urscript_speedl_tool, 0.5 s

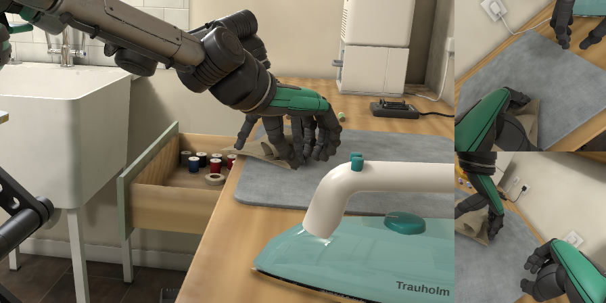R 115 222 684, 31 93 20, 78 -36 52, 16, tips 15 31 125, 21 62 126, 4 63 125, -12 63 122, -27 65 109. L 86 269 849, -14 99 -5, -97 -13 22, 96, tips 15 10 124, 21 -102 125, 4 -105 125, -13 -104 122, -28 -102 104. Camera 471, 1 31 95, 100 -3 0

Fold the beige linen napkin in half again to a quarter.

speedl(in_tool([0.000, 0.000, 0.000, 0.00, 0.00, 0.00]), a=5) # right
rq_move(212) # right
set_thumb([0.000, 0.000, 0.000]) # right
set_index([0.000, 0.000, 0.000]) # right
set_middle([0.000, 0.000, 0.000]) # right
set_ring([0.000, 0.000, 0.000]) # right
set_little([0.000, 0.000, 0.000]) # right
speedl(in_tool([0.008, -0.015, -0.037, 0.00, 0.00, 0.00]), a=5) # left
rq_move(46) # left
set_thumb([0.000, -0.016, 0.002]) # left
set_index([0.000, 0.026, 0.001]) # left
set_middle([0.001, 0.023, -0.001]) # left
set_ring([0.001, 0.019, 0.000]) # left
set_little([0.001, 0.018, 0.008]) # left
